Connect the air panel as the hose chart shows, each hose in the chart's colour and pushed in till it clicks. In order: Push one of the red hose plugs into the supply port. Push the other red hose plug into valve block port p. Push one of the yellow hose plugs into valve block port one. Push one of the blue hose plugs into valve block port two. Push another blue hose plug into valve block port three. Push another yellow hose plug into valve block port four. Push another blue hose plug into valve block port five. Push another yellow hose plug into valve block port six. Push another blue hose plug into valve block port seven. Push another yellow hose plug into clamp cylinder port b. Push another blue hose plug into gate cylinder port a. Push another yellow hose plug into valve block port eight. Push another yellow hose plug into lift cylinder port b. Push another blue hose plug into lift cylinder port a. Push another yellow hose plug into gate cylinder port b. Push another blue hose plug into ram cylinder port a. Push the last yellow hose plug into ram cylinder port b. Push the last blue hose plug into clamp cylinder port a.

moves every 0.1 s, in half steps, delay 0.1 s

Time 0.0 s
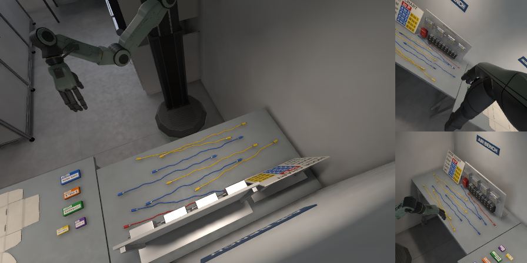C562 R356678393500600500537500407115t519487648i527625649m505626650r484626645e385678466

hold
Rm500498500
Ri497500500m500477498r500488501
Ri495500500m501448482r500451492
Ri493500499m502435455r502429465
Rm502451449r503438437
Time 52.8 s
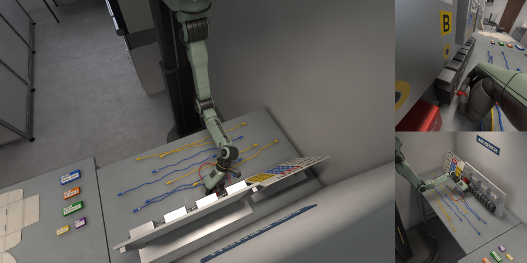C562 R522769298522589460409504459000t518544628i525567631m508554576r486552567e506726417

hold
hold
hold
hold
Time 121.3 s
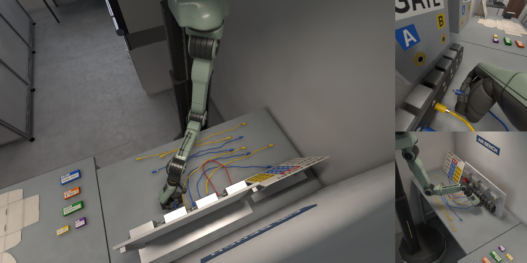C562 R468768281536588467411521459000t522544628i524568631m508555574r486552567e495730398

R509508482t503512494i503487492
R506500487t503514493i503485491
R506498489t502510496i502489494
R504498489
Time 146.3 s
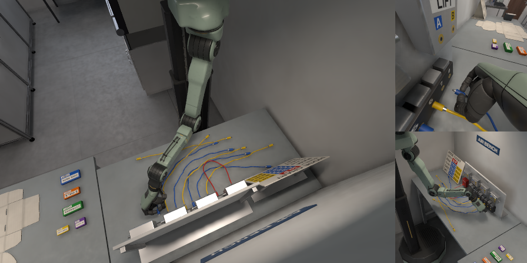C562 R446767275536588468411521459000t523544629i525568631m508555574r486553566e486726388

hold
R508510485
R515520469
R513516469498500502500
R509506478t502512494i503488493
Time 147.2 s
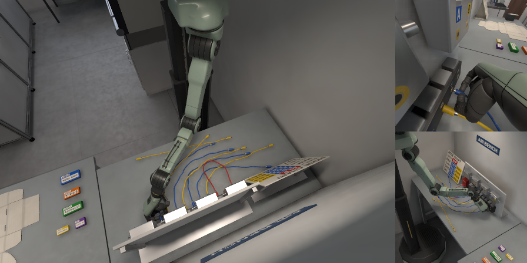C562 R449770268535588467411520459000t522544629i525568631m508555575r487552567e486724383

R504496489t503512494i503488493
R505492491t504514493i503486491
R507488491t504517492i503484490
R509486490t505519490i503482488
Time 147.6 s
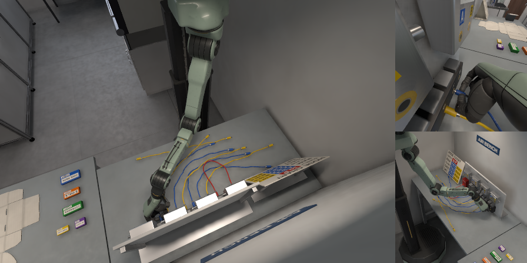C562 R449769268535588467411520460000t521544628i526568631m508555575r487552567e486723382

Rt505521488i504480486
R507490491i504478485
hold
hold
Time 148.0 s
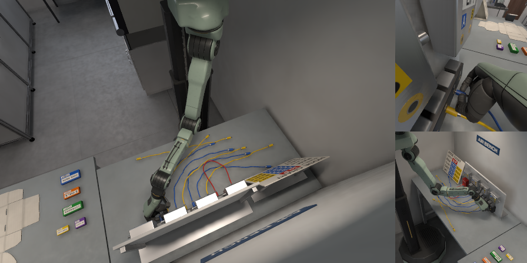C562 R450768267535588468411521460000t521544628i524569631m508555575r487552567e486723382

R510490488
R515488483
R519488479
R518490477t505521487i505478485
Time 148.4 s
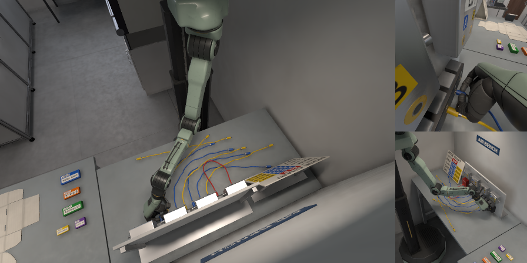C562 R450768267535588468411521460000t520545628i524569632m508555575r487552567e486723381

R517490479
R515488483
R511490490
R504492497
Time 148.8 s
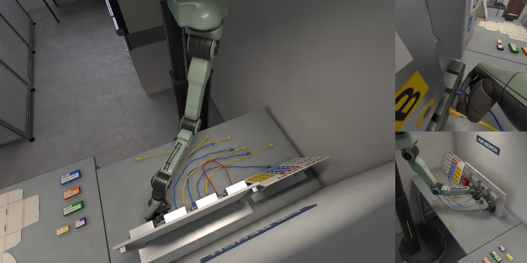C562 R451768266535588468410521461000t519546628i524570632m508555575r487552567e487722380

R500494502
R499494504
R499494504
hold
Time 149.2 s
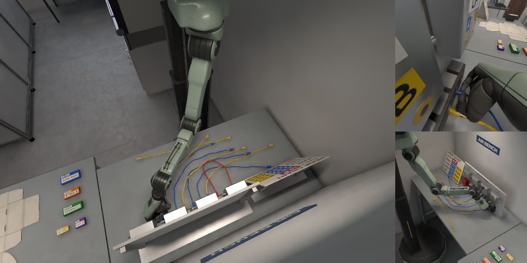C562 R451768266535588467411521460000t520545628i524569632m508555575r487552567e486723381

R501494504
R499494504
R501494504t504516491i504483489
Rt501506497i501494497
Rt500499500i500501500
hold
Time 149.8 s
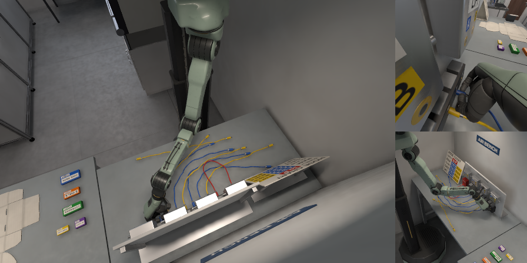C562 R451768266535588468411520460000t521545629i524570632m508555575r487552567e486723381

Rt500499500i500501500
Rt500498500
Rt500496500i500503499
Rt500495500i499505499m500499504r500499504
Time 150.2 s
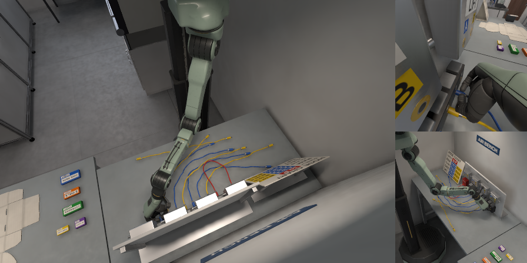C562 R450767267535588467411520459000t521544629i524571632m508555575r487552567e486723381

Rt501496500i500503499m500499507r500499506
Rr500499506
R498498500i500499499m500500507r500499507
R495488505t501500500m499500507r500499506
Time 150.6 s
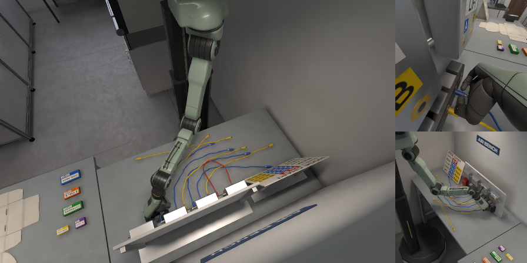C562 R451767267535588467411520459006t521539629i524575631m508553581r487550572e486723381

R490476512r500498505
R486470523i500499500r500499503
R482470536m500500502
R483472554
